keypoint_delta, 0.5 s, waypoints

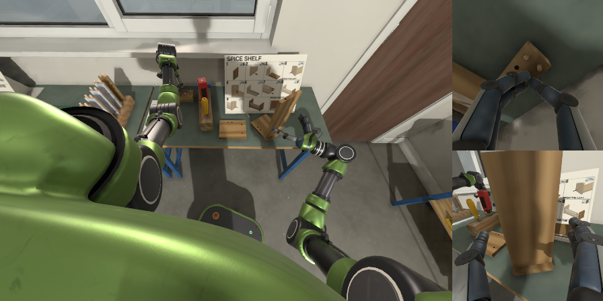R 286 547 429, -47 5 88, 88 -1 47, 126, tips 0 -75 145, 12 74 147, -12 74 147. L -287 629 771, 11 99 -3, -58 9 81, 0, tips 0 9 144, 12 -5 145, -12 -8 147. Base. Camera 709, 0 88 47, 100 0 0

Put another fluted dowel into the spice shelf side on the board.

R500500500t500500500i500501500m500499500 L499479500501500500501500500t500496499i500500500m500506498 B500500500
